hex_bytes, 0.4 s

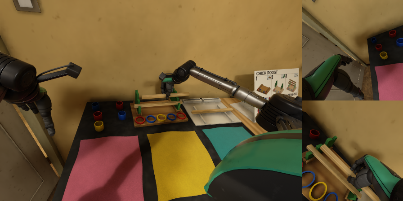R 115 380 619, 5 100 5, -42 -2 91, 11, tips 15 33 125, 21 61 125, 4 58 125, -12 56 122, -28 56 109. L -280 293 294, 0 100 0, 61 0 -79, 96, tips 15 12 123, 21 -106 124, 4 -106 125, -13 -107 122, -28 -104 102. Base. Head -38 28. Camera 1299, 5 56 82, 100 -9 0

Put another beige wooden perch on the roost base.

9658FF8257E87F57EAFFF800800800800800800800800800800800800800800800800800800800800800000800800800800800800800800800800800800800800800800800800800800
